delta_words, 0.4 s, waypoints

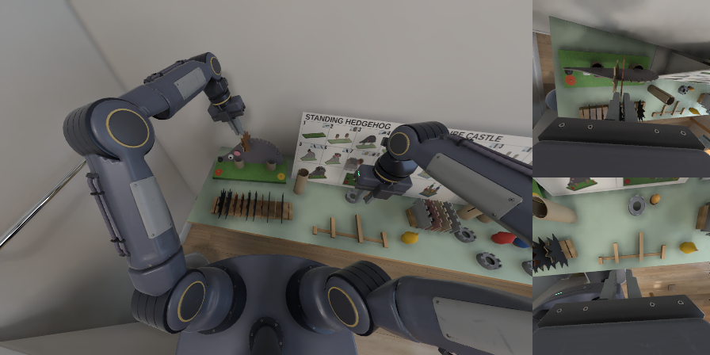R 282 456 249, 0 100 0, 98 0 -19, 16. L -102 439 524, 30 95 -2, 95 -31 -9, 6. Base. Head 0 54. Camera 682, 0 82 58, 100 0 0

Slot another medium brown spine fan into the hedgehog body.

R right 0 tipaway 0 L left 8 down 5 near 68 tipaway 1 tipleft 5 open 7 B500500500 E500500
